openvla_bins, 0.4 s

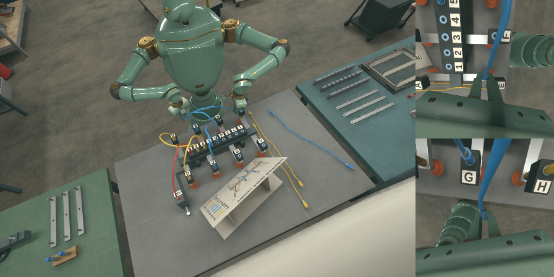R -137 -120 1182, 21 55 81, -73 64 -24, 13. L 155 -153 1099, -1 51 86, -19 -85 49, 13. Base. Camera 1087, -13 -48 -87

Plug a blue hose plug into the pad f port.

128 128 128 128 128 128 0 128 128 128 128 128 128 0 134 176 117
